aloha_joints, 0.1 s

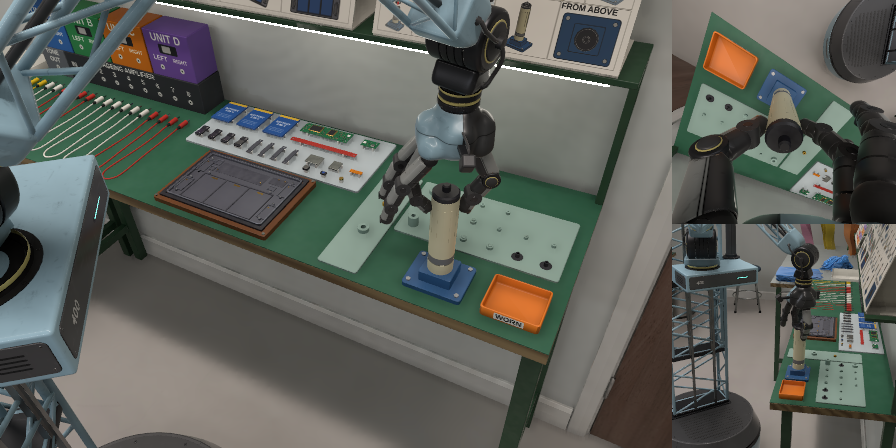R joints 21 44 43 103 -37 50 -129, 702 116 175, -3 1 -100, -98 20 4, 38, tips 0 -32 176, 30 95 176, 0 29 177, -30 95 176. Torso joints 605. Base. Camera 435 -570 773, 10 74 -66, 98 -18 -6
[0.375, 0.763, 0.757, 1.803, -0.644, 0.879, -2.252, 0.25, 0.000, -0.032, 0.176, 0.030, 0.095, 0.176, 0.000, 0.029, 0.177, -0.030, 0.095, 0.176, 0.605, 0.000, 0.000, 0.000]

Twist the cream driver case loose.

[0.417, 0.798, 0.833, 1.803, -0.726, 0.920, -2.561, 0.15, 0.000, -0.011, 0.169, 0.030, 0.095, 0.176, 0.000, -0.002, 0.165, -0.030, 0.095, 0.176, 0.605, 0.000, 0.000, 0.000]
